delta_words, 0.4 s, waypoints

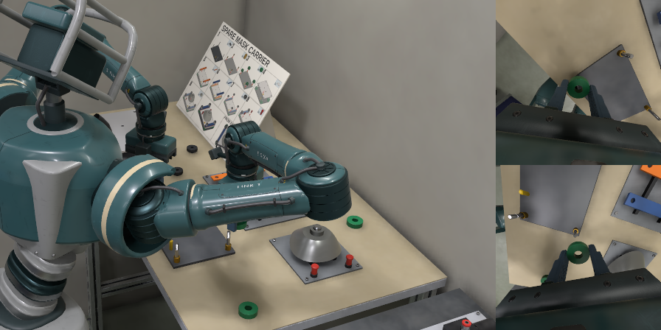R 38 905 1306, 0 100 1, 56 -1 83, 39. L -172 912 1464, 0 100 0, 92 1 -40, 38. Base. Camera 1002, 3 50 86, 100 -6 0

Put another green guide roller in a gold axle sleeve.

R left 17 down 32 away 12 close 38 L left 7 down 6 near 21 close 38 B500500500
